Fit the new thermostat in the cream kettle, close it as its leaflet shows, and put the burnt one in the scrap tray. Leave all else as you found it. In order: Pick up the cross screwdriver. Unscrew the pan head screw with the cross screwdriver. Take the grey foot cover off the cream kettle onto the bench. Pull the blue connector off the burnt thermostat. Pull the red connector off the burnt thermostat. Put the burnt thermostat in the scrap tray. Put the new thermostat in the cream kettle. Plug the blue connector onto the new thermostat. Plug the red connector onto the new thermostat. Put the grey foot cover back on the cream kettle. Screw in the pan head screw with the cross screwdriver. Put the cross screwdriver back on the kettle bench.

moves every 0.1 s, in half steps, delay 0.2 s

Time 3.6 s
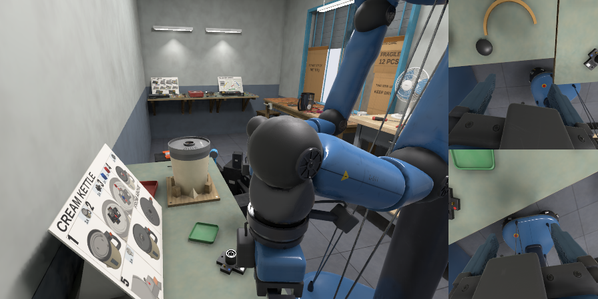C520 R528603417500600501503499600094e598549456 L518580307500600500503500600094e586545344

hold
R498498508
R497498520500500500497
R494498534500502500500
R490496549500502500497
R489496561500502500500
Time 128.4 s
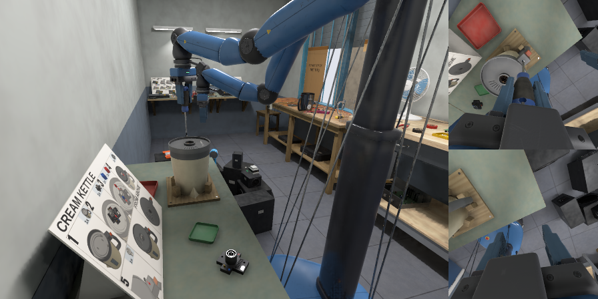C520 R477568538500600500503500600065e548530510 L462539489500600501559499581033e525488440

L500510500500446498500
L500510500500446498500
L500510498500446498500
L500510500500446498500
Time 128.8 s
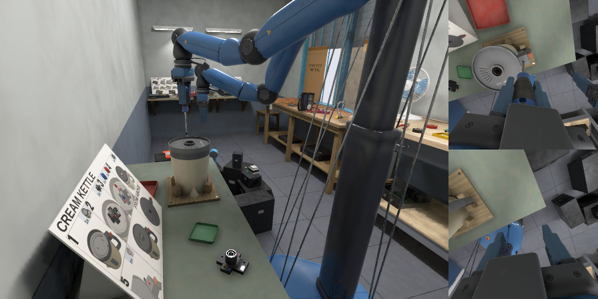C520 R477568538500600500503500600065e548530510 L463539489499600501523499597033e525489440

L502510500500448500500
L502510500500448500500
L500510498500446498500
L500510498500446498500
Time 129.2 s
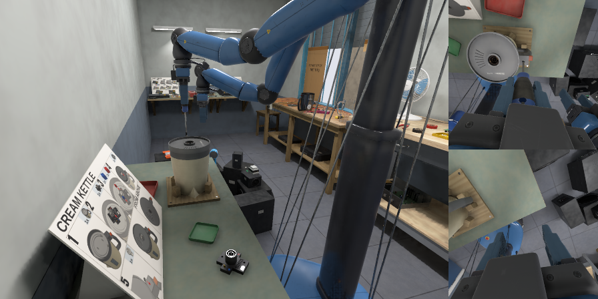C520 R477568538500600500503500600065e548530510 L463539489499600501483499599033e525489440

L502510500500446500500
L502510500500446500500
L502510498500448500500
L498510498500448498500
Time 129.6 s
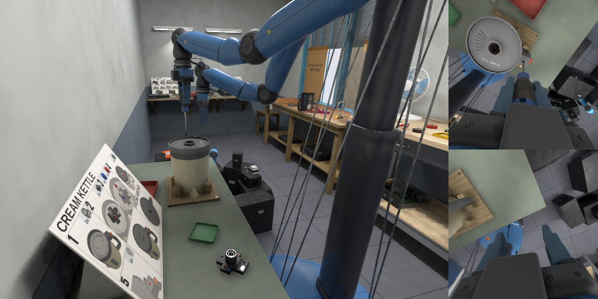C520 R477568538500600500503500600065e548530510 L463539489499600501446499584033e525489440

L498510498500446498500
L500510498500446500500
L500510498500446500500
L500510498500446500500
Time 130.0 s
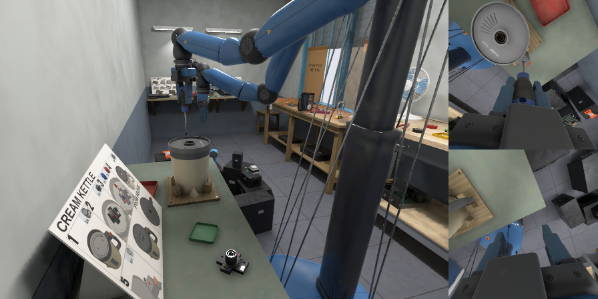C520 R477568538500600500503500600065e548530510 L463539489499600500417499556033e525489440

L500510498500446500500
L500510498500448500500
L500504498500462500500
L500498498
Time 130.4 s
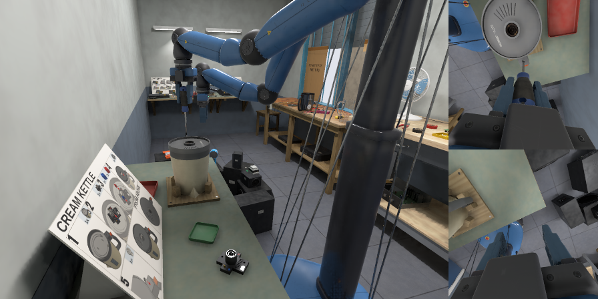C520 R477568538500600500503500600065e548530510 L463539489499600500402499519033e525489440

L500498500500502500500
L500498502500508500500
L500498502500508500500
L500496500
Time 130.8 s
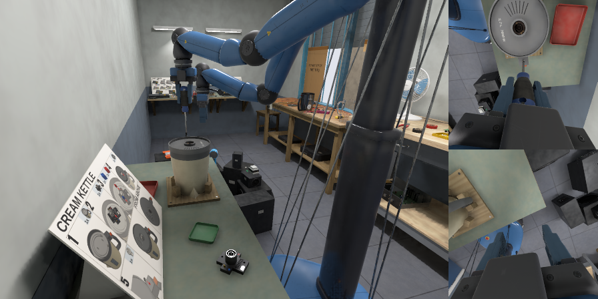C520 R477568538500600500503500600065e548530510 L464538489499600500400499505033e526490440

L500494500
L500492500
hold
hold
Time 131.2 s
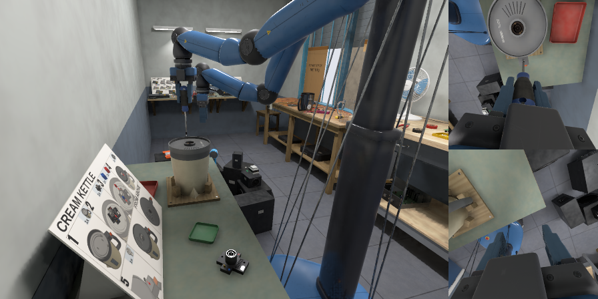C520 R477568538500600500503500600065e548530510 L464538489499600500400499508033e525489440

hold
L500498500
hold
hold
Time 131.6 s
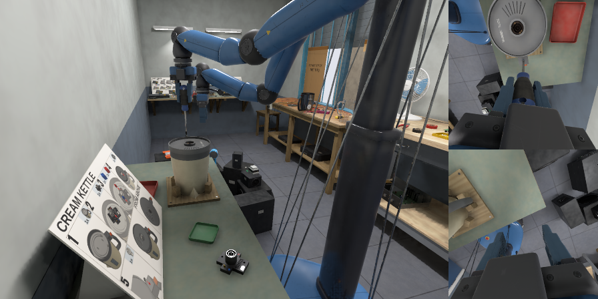C520 R477568538500600500503500600065e548530510 L463537490499600500400499508033e525489440

hold
L502500498500520502500
L504500498500554502500
L502500500500576500500
L502498500500582500500
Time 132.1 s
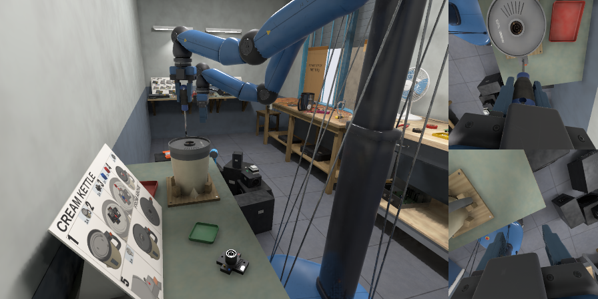C520 R477568538500600500503500600065e548530510 L463537489499600500401499514033e525489440

L502498500500584500500
L502500500500584500500
L500498500500584500500
L500498500500584500500
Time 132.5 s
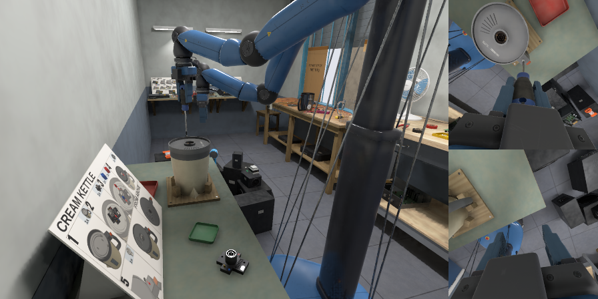C520 R477568538500600500503500600065e548530510 L464537489499600501427498568033e526490440

L500498500500584500500
L500500498500584500500
L502500502498584500500
L502500502498584500500
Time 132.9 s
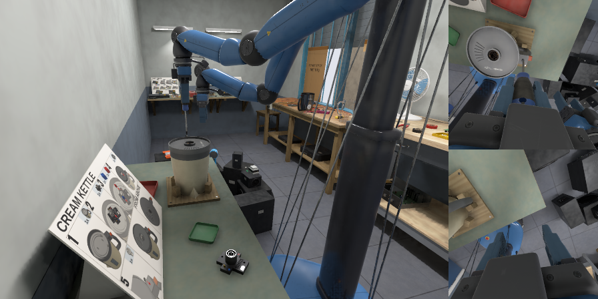C520 R477568538500600500503500600065e548530510 L463537489499600502482498598033e525490440

L500498500500582500500
L500498500500584500500
L500498500500584500500
L502498500500584500500
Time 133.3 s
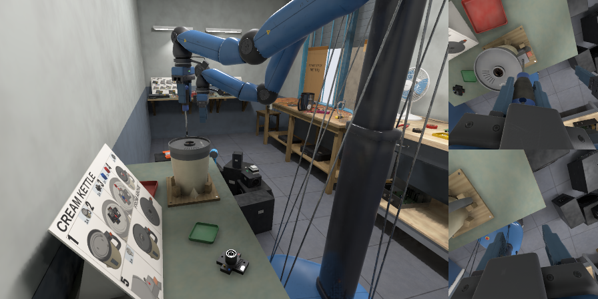C520 R477568538500600500503500600065e548530510 L463537489500600501544499590033e525489440

L502498498500584500500
L502498498500584500500
L500498500500584500500
L500498500500584500500
